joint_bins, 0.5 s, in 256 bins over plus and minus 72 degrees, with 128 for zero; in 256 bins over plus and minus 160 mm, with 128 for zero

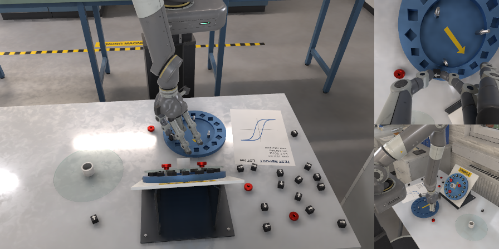R joints 26 53 10 139 26 -18 -72, 363 -67 784, 7 2 -100, 81 59 7, 12, tips 0 -18 176, 30 107 171, 0 18 178, -30 107 171. Torso joints 860. Base. Camera 1176 -184 1600, -71 15 -69, 20 98 1

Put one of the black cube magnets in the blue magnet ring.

129 128 128 128 127 128 128 0 128 128 128 128 128 128 128 128 128 128 128 128 128 128 128 128
